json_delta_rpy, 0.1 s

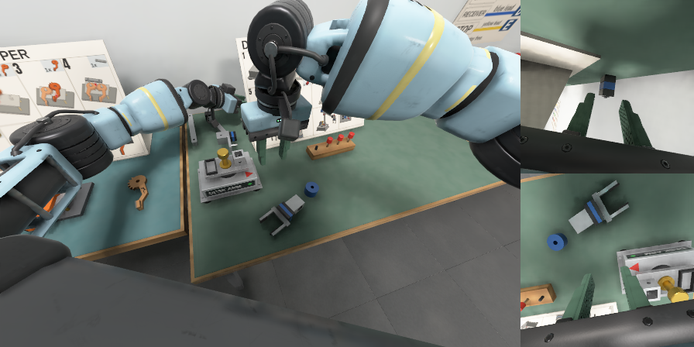R 483 39 126, 0 0 -100, -52 85 0, 38. L 818 189 51, 73 -52 -44, 61 79 8, 36. Base. Head 11 52. Camera 218 15 400, 61 12 -79, 19 -98 0

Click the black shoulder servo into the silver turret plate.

{"left": {"position": {"x": 8.0, "y": -5.3, "z": -4.0}}}
